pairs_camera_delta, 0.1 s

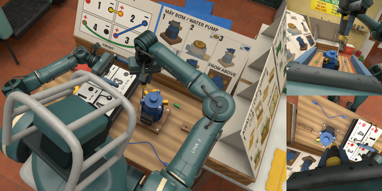R 2 -57 1035, -3 53 85, -99 9 -9, 29. L -84 -88 1130, 88 41 -22, -47 75 -48, 110. Base. Camera 1163, 3 -52 -85

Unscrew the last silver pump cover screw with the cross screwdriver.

R: position x=+0 y=+2 z=+3 grip=-29 | L: rotation rx=+0.1 ry=+0.0 rz=+0.0
